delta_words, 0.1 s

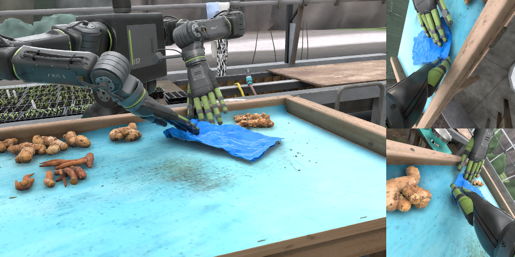R -93 288 744, 6 100 -7, 70 1 71, 28, tips 56 104 74, 27 141 99, 4 154 102, -17 142 101, -40 123 85. L 27 257 954, 27 90 35, -7 -34 94, 31, tips 54 -102 77, 26 -142 99, 3 -155 101, -17 -143 100, -39 -123 85. Camera 1181, -1 31 95, 100 5 0

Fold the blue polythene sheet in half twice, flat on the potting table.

R right 1 up 1 away 2 tipaway 0 open 1t500500500i500500500m500500500r500502497 L down 1 away 1 tipaway 1 close 1t500500501i501501501m501501501r500500500l500501501
